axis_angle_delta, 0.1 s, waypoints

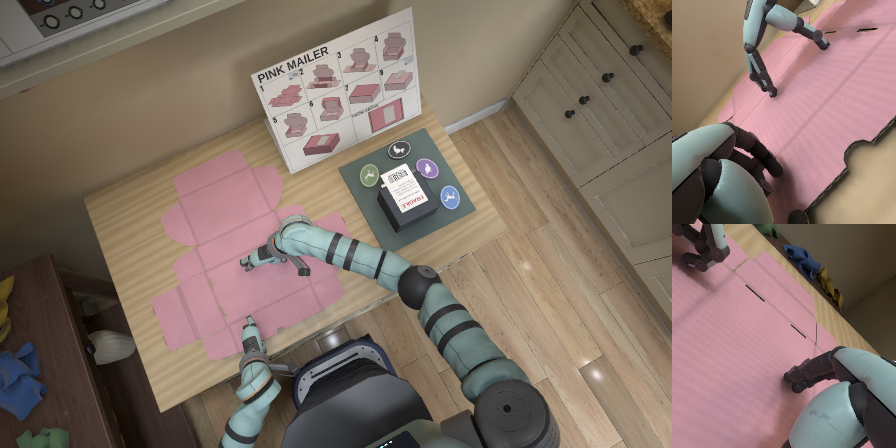R 513 28 883, 1 3 -100, 25 97 3, 81, tips 13 -10 103, 18 89 104, 4 89 106. L 360 120 874, 12 0 -99, -99 3 -12, 21, tips 14 -16 90, 14 -62 92, 5 -37 63. Base. Camera 262 -54 1940, 24 -12 -96, -45 -89 0

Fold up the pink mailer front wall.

right position: -0.1 -0.1 -0.6; rotation: -0.73 0.65 0.20 0.7; gripper: 7.1; thumb: 0.1 0.4 0.1; index: 0.0 0.0 0.0; middle: 0.1 -0.5 0.1
left position: 0.3 -0.1 0.5; rotation: -0.27 -0.54 -0.80 0.9; gripper: 1.5; thumb: 0.0 -0.5 -0.1; index: 0.0 0.0 0.0; middle: 0.0 0.0 0.0
base: 0.0 0.1 0.0
